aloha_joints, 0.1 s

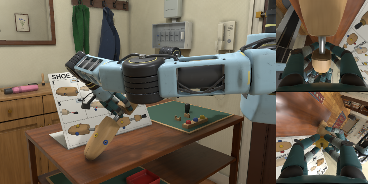R joints 46 35 -42 121 -117 71 154, 466 -6 194, 39 66 -64, -14 73 67, 8, tips 20 -12 130, 19 13 130, -19 14 131, -19 -14 131. L joints 82 21 -80 55 -59 95 4, 502 51 148, -40 -51 -76, 83 -55 -6, 11, tips 19 14 131, 19 -14 130, -19 -32 131, -19 31 131. Torso joints 723. Base. Camera 146 790 387, 36 -91 -21, -93 -37 0
[1.438, 0.365, -1.392, 0.961, -1.035, 1.657, 0.064, 0.10, 0.019, 0.014, 0.131, 0.019, -0.014, 0.130, -0.019, -0.032, 0.131, -0.019, 0.031, 0.131, 0.795, 0.612, -0.732, 2.110, -2.049, 1.248, 2.694, 0.07, 0.020, -0.012, 0.130, 0.019, 0.013, 0.130, -0.019, 0.014, 0.131, -0.019, -0.014, 0.131, 0.723, 0.000, 0.000, 0.000]

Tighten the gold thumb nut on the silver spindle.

[1.437, 0.368, -1.391, 0.964, -1.034, 1.657, 0.064, 0.00, 0.019, -0.004, 0.123, 0.019, 0.013, 0.116, -0.018, 0.000, 0.120, -0.018, -0.002, 0.118, 0.804, 0.611, -0.738, 2.108, -2.046, 1.251, 2.672, 0.00, 0.019, -0.009, 0.128, 0.019, 0.005, 0.127, -0.019, 0.005, 0.127, -0.019, -0.005, 0.126, 0.723, 0.000, 0.000, 0.000]
